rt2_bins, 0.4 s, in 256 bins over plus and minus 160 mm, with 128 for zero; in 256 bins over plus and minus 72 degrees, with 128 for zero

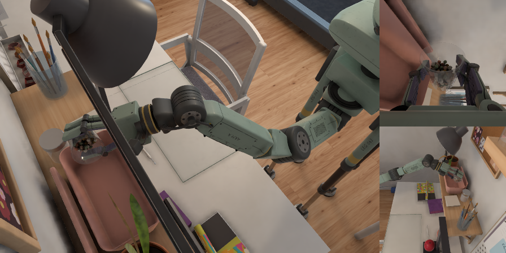R 1036 -152 500, 90 -33 -28, 13 -40 91, 60. Camera 1037 247 1086, -32 -44 -84, -84 54 3

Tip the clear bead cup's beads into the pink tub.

0 129 131 128 111 135 133 152
